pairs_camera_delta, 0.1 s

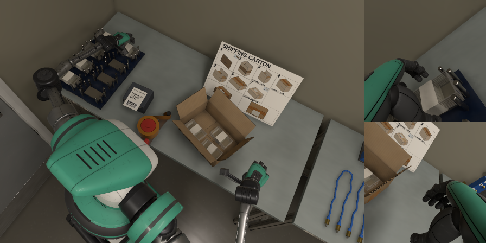R 263 211 1099, 1 31 95, 63 -74 24, 62, tips 15 8 125, 21 86 125, 4 86 126, -13 86 122, -27 88 109. L -301 -405 1521, 3 25 97, -50 84 -20, 75, tips 15 -2 125, 24 -92 125, 6 -92 126, -10 -40 66, -21 -39 59. Base. Camera 2122, 8 -42 -91

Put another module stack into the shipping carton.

R: position x=+0 y=+0 z=+0 grip=+1 thumb thumb_x=+0 thumb_y=+0 thumb_z=+0 index index_x=+0 index_y=+0 index_z=+0 middle middle_x=+0 middle_y=+0 middle_z=+0 ring ring_x=+0 ring_y=+0 ring_z=+0 little little_x=+0 little_y=-1 little_z=+0 | L: position x=-2 y=+4 z=+12 rotation rx=+0.2 ry=+0.0 rz=-0.1 thumb thumb_x=+0 thumb_y=+0 thumb_z=+0 index index_x=+0 index_y=+0 index_z=+0 middle middle_x=+0 middle_y=+0 middle_z=+0 ring ring_x=+0 ring_y=+0 ring_z=+0 little little_x=+0 little_y=+0 little_z=+0 | base forward=+0 left=+0 turn_left=+0.0
